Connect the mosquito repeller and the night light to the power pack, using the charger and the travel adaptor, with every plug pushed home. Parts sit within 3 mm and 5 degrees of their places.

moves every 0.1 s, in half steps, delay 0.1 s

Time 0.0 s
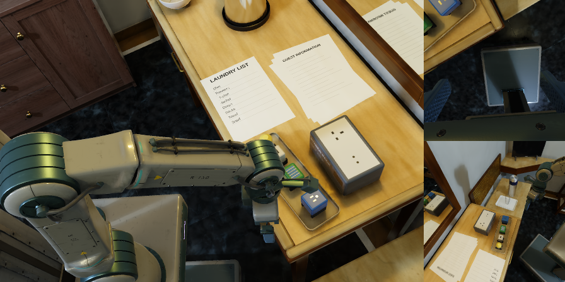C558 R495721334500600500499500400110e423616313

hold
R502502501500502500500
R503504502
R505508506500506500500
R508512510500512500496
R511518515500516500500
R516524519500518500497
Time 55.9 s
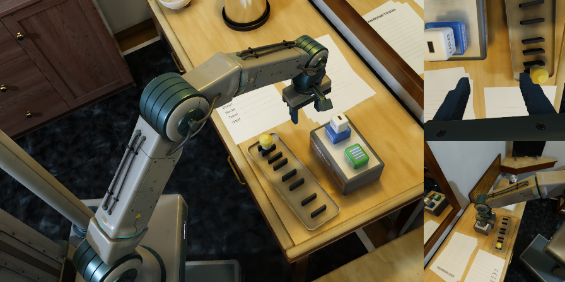C558 R522739407501600500411501455060e460644356

R434520508499496502500
R437528507500494500500
R441536505
R446542504500496500500
R454550503
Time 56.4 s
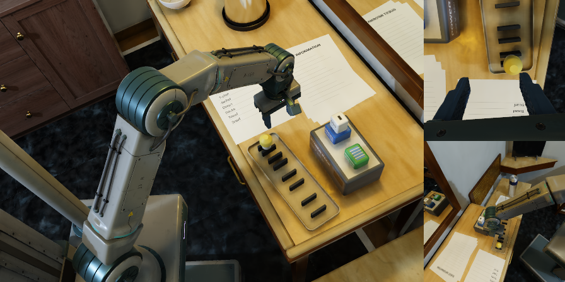C558 R504745409501600500413501451060e452639356

R461554500499498502500
R472556498
R484556499500498500500
R494554501
R501552503
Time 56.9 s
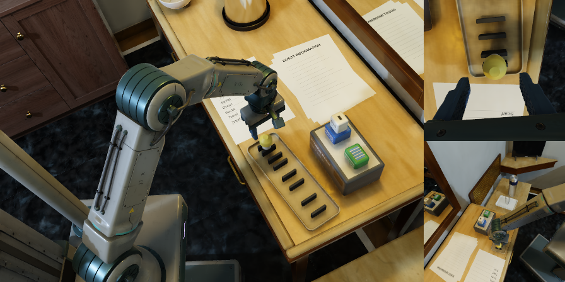C558 R496759409500600500414500449060e451642361

R499548502
R498542499e519522511
R498536499
R502530501
R501520503
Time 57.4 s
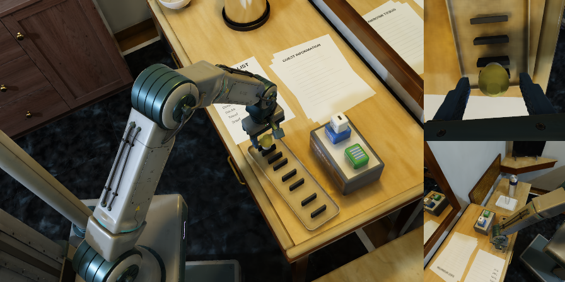C558 R495771409500600499414500449060e456648365

R500512500
R501506498
hold
hold
R498500499500500500460
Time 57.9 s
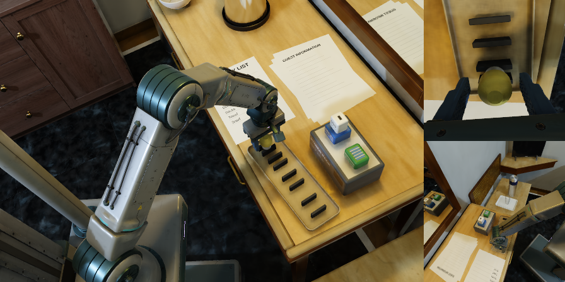C558 R496775410500600500414500449060e457650366

R498500499500500500460
R500500500500500500460
R500498500500500500490
R501498498500500500490
R500500500500500500490
R500500500
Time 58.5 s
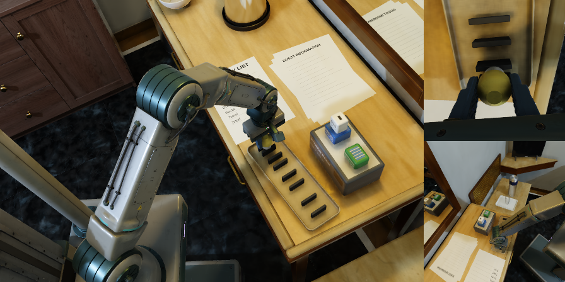C558 R496774410500600500414500449036e457650366

hold
hold
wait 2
R500494500
R500488500
R500478500
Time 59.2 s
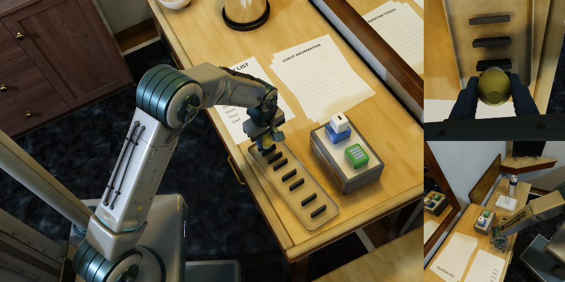C558 R496774410500600500414500449036e456650366

R500470500
R500458500
R501448498
R508440498
R514436500
